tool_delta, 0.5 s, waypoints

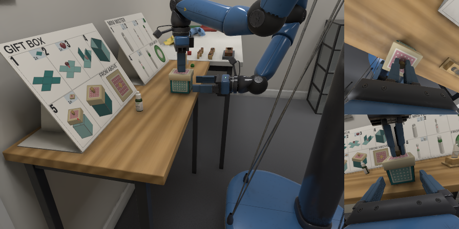R 92 320 891, -97 4 22, 22 0 98, 94. L 29 259 904, 0 100 0, -6 0 100, 16. Base. Camera 354, -1 45 89, 100 2 0

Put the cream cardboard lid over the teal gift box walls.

R500500500 L525507501500500500484 B500500500
